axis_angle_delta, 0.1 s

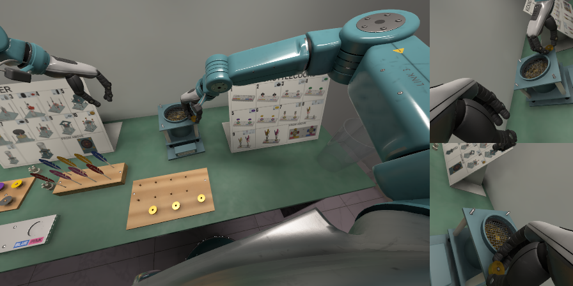R 565 -80 155, 0 0 -100, 86 51 0, 17, tips 14 29 124, 21 62 125, 3 60 125. L 634 189 253, 0 0 -100, -59 80 0, 19, tips 15 -30 125, 21 -64 126, 4 -64 125. Base. Head -19 53. Camera 156 -24 531, 57 -20 -80, -33 -95 0

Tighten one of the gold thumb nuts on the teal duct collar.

right position: 0.0 0.1 0.0; rotation: 0.00 0.00 -1.00 15.0; gripper: 0.2; thumb: 0.3 1.3 -0.3; index: -0.1 -0.8 -0.3; middle: 0.1 -0.6 -0.2
left position: 0.0 0.0 0.0; rotation: -0.91 -0.37 -0.20 0.1; gripper: 1.9; thumb: 0.0 0.0 0.0; index: 0.0 0.0 0.0; middle: 0.0 0.0 0.0
head: 0.1 0.0
